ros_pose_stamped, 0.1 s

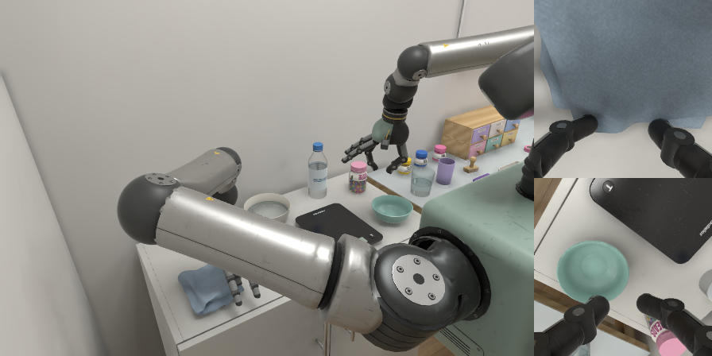R 529 -174 994, 14 0 -99, 75 66 10, 21, tips 0 -20 145, 23 102 129, 0 19 146, -23 102 129. L 530 301 833, 0 -1 -100, 100 -3 0, 39, tips 0 29 145, 23 -103 129, 0 -28 147, -23 -102 129. Camera -175 542 1510, 78 -39 -49, -48 -88 -5
right_pose: {position: {x: 0.5287, y: -0.1745, z: 0.9942}, orientation: {x: 0.414, y: 0.908, z: 0.030, w: 0.061}}
right_gripper: {position: 0.0209}
right_thumb: {thumb_x: 0.0000, thumb_y: -0.0200, thumb_z: 0.1450}
right_index: {index_x: 0.0230, index_y: 0.1025, index_z: 0.1289}
right_middle: {middle_x: 0.0000, middle_y: 0.0185, middle_z: 0.1461}
right_ring: {ring_x: -0.0230, ring_y: 0.1024, ring_z: 0.1290}
left_pose: {position: {x: 0.5301, y: 0.3007, z: 0.8333}, orientation: {x: 0.719, y: 0.695, z: -0.001, w: 0.004}}
left_gripper: {position: 0.0394}
left_thumb: {thumb_x: 0.0000, thumb_y: 0.0295, thumb_z: 0.1448}
left_index: {index_x: 0.0230, index_y: -0.1026, index_z: 0.1293}
left_middle: {middle_x: 0.0000, middle_y: -0.0276, middle_z: 0.1466}
left_ring: {ring_x: -0.0230, ring_y: -0.1024, ring_z: 0.1291}

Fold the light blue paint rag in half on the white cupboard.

right_pose: {position: {x: 0.5286, y: -0.1743, z: 0.9942}, orientation: {x: 0.414, y: 0.908, z: 0.030, w: 0.061}}
right_gripper: {position: 0.0206}
right_thumb: {thumb_x: 0.0000, thumb_y: -0.0196, thumb_z: 0.1449}
right_index: {index_x: 0.0230, index_y: 0.1025, index_z: 0.1288}
right_middle: {middle_x: 0.0000, middle_y: 0.0179, middle_z: 0.1460}
right_ring: {ring_x: -0.0230, ring_y: 0.1025, ring_z: 0.1288}
left_pose: {position: {x: 0.5297, y: 0.3007, z: 0.8257}, orientation: {x: 0.719, y: 0.695, z: 0.000, w: 0.005}}
left_gripper: {position: 0.0399}
left_thumb: {thumb_x: 0.0000, thumb_y: 0.0298, thumb_z: 0.1449}
left_index: {index_x: 0.0230, index_y: -0.1030, index_z: 0.1291}
left_middle: {middle_x: 0.0000, middle_y: -0.0277, middle_z: 0.1465}
left_ring: {ring_x: -0.0230, ring_y: -0.1020, ring_z: 0.1294}
